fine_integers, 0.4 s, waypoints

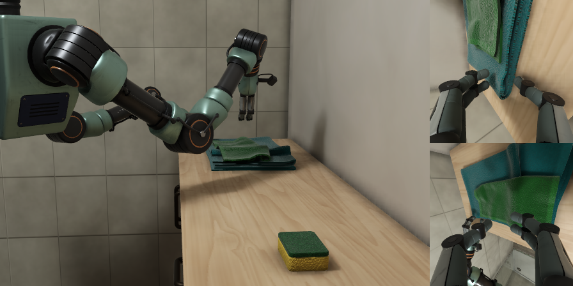R 668 -201 164, 40 39 -83, -59 -58 -56, 30, tips 0 -24 145, 12 23 147, -12 23 146. L 771 55 37, 64 -48 -60, -48 37 -80, 41, tips 0 30 145, 12 -28 146, -12 -28 147. Camera -521 -1102 348, 75 64 -19, 65 -76 0
66785,-20091,16413,-23704,9988,-3070,3038,0,-2424,14525,1151,2330,14681,-1152,2317,14647,77125,5470,3688,-11051,22451,-11176,4108,0,2992,14549,1151,-2820,14643,-1151,-2832,14660

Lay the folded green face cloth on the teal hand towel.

66774,-20068,16429,-23712,9989,-3077,3003,0,-2486,14493,1151,2320,14686,-1152,2312,14652,75225,7375,4855,-11051,22456,-11175,3985,0,2932,14523,1152,-2816,14637,-1151,-2838,14664
